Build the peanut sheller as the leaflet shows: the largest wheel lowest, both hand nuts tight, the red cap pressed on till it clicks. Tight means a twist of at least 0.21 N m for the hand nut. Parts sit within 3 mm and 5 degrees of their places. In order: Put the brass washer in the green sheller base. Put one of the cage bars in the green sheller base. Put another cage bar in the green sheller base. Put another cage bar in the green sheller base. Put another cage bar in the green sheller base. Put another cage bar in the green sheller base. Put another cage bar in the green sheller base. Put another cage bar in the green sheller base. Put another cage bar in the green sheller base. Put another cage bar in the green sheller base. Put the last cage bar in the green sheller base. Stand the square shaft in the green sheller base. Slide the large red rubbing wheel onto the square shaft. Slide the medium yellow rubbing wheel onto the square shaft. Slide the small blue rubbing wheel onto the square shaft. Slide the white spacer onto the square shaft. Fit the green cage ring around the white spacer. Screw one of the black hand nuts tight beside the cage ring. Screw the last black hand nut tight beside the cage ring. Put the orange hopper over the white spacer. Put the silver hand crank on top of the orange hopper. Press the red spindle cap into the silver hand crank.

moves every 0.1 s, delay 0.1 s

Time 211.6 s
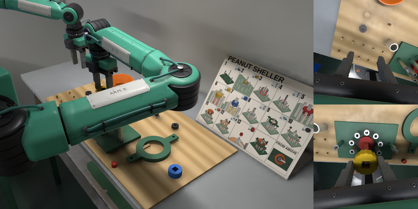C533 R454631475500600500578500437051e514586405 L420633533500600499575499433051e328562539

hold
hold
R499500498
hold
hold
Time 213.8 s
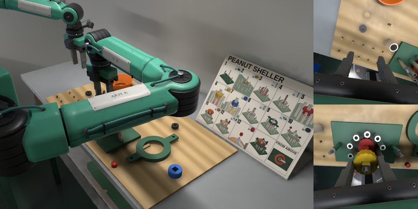C533 R454640475500600500578500437051e514591405 L420633533500600499575500433051e328562539

R499499499
hold
hold
hold
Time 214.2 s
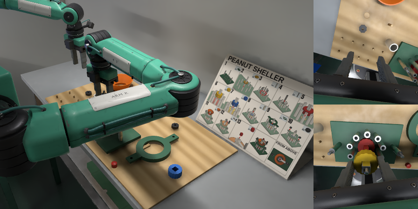C533 R454640475500600500578500437051e514591405 L420634533500600499575500433051e328562539

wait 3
R499499499
R499501498
R499503498
R500506498
R500507498
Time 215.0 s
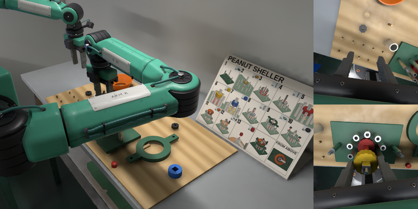C533 R454640475500600500578500437051e514592405 L420633533500600499575499433051e328562539

R500506498
R500505499
R500505498
R500505498
